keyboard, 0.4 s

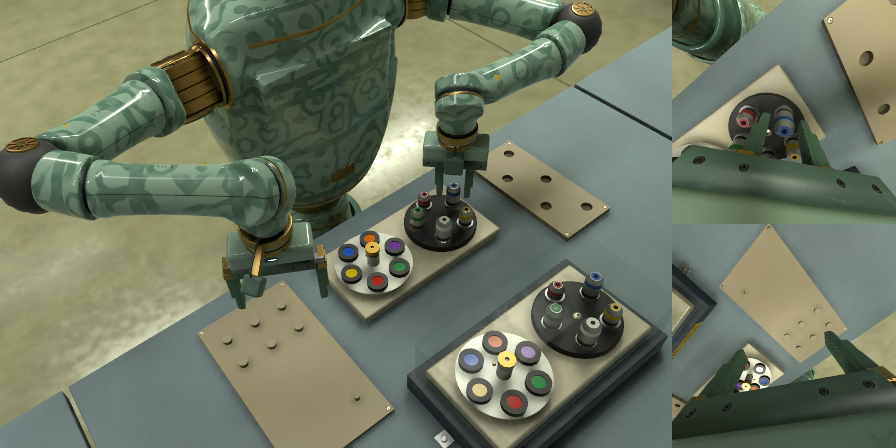R -138 722 524, 0 100 0, -99 0 -11, 108. L 150 838 828, 1 100 0, 98 -1 -20, 39. Camera 1764, -6 74 67, 100 8 0

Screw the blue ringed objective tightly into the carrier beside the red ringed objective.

L> q27
